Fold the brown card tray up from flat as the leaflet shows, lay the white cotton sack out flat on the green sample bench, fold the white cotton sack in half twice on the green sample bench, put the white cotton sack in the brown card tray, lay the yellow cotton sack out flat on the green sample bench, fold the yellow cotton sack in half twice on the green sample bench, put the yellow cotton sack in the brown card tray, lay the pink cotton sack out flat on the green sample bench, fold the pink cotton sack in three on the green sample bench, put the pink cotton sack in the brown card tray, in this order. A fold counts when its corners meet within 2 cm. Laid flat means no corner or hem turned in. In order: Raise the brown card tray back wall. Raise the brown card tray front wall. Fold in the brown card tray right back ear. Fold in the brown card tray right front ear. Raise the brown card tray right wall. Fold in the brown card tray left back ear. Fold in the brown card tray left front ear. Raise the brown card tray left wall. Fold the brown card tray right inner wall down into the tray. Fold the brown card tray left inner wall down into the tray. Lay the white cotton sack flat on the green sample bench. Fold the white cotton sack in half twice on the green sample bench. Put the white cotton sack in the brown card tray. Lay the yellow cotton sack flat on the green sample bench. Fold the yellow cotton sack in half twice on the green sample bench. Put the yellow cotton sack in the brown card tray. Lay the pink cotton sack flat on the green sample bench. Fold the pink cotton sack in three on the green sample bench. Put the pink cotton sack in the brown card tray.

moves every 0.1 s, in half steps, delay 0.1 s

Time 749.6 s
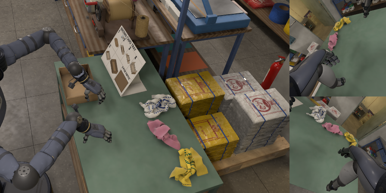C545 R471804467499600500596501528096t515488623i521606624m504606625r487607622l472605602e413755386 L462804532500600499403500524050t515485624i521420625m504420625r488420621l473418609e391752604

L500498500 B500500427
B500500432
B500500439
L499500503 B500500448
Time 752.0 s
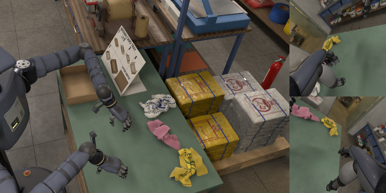C545 R494805432499600501599501512096t515488623i521606624m504606625r487607622l472605602e423755362 L497805497499600500409499540050t515485624i521420625m504420625r488420621l473418609e439752581

R498498501 B500500566
B500500558
B500500546
R500500496 L501500497 B500500532
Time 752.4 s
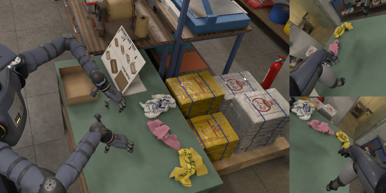C545 R499804462499600500595501531096t515488623i521606624m504606625r487607622l472605602e444755379 L488804526500600500402500521050t515485624i521420625m504420625r488420621l473418609e416752596

L500498496 B500500517
R498500492 L501498493
hold
hold
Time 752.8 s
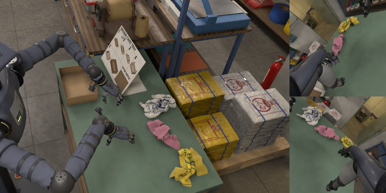C545 R500804471499600500593501537096t515488623i521606624m504606625r487607622l472605602e449755385 L485804534500600499401500515050t515485624i521420625m504420625r488420621l473418609e409752600

hold
R499498503
hold
hold
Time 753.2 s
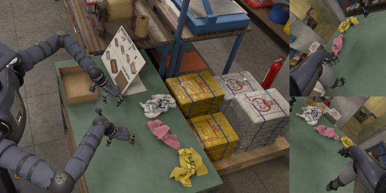C545 R500804470499600500593501537096t515488623i521606624m504606625r487607622l472605602e449755384 L485804534500600500401500515050t515485624i521420625m504420625r488420621l473418609e409752600

hold
hold
R500502500 L500502500
R498512501e500512500 L500512500e500512500
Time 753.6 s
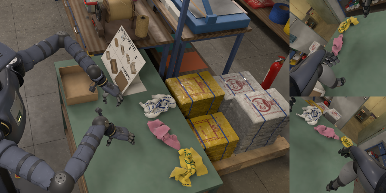C545 R500804470499600500593501537096t515488623i521606624m504606625r487607622l472605602e449755384 L485804533500600500401500515050t515485624i521420625m504420625r488420621l473418609e409752600

R500528500e500530500 L500528500e500530500
R500544500e500542500 L500544500e500542500
R500552500e500548500 L500552500e500546500
R500552500e500548500 L500552500e500548500
